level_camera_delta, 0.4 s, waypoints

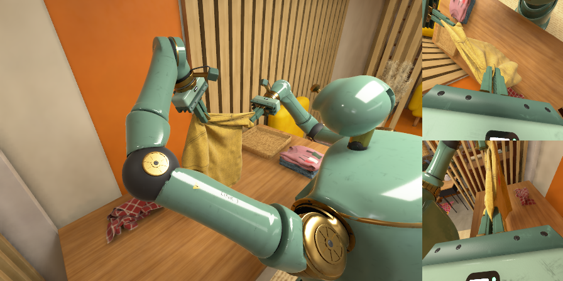R 138 323 715, -70 34 -63, -67 0 75, 4. L -36 237 558, 32 90 28, -42 40 -82, 5. Base. Camera 1477, -3 50 87, 100 6 0

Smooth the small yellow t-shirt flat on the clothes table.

R501500501500500500499 L499499500500500501498 B500500500
